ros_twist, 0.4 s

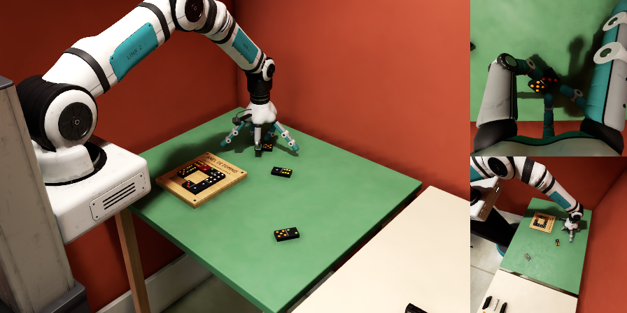R 720 43 779, 1 0 -100, 88 48 0, 39, tips 0 -27 132, 111 -36 131, 16 22 133, -16 22 133, -113 -37 129. Base. Camera -300 -720 1535, 64 55 -53, 63 -77 -3

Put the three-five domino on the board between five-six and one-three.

twist: {linear: {x: 0.000, y: -0.001, z: -0.022}, angular: {x: 0.00, y: 0.00, z: 0.00}}
gripper: {position: 0.039}
thumb: {thumb_x: 0.000, thumb_y: 0.000, thumb_z: 0.000}
index: {index_x: 0.000, index_y: 0.000, index_z: 0.000}
middle: {middle_x: 0.000, middle_y: 0.000, middle_z: 0.000}
ring: {ring_x: 0.000, ring_y: 0.000, ring_z: 0.000}
little: {little_x: 0.000, little_y: 0.000, little_z: 0.000}
cmd_vel: {linear: {x: 0.000, y: 0.000}, angular: {z: 0.000}}
